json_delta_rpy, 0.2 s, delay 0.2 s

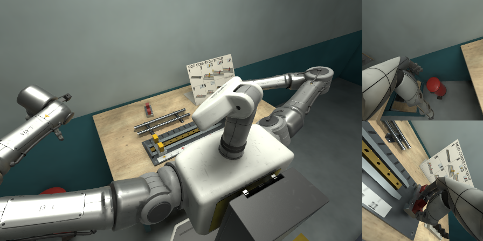R 482 -391 87, 3 -37 -93, 100 8 0, 30, tips 15 28 134, 26 74 136, 8 74 135, -11 46 60. L 526 511 299, 0 0 -100, -82 -57 0, 104, tips 9 10 133, 25 -112 135, 7 -113 135, -11 -113 131. Base. Camera -172 264 815, 67 -33 -66, -44 -90 -1

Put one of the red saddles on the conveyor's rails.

{"right": {"position": {"x": -0.9, "y": 1.2, "z": -9.5}, "rotation": {"roll": 0.0, "pitch": 0.2, "yaw": -0.5}, "grip": 0.15}}
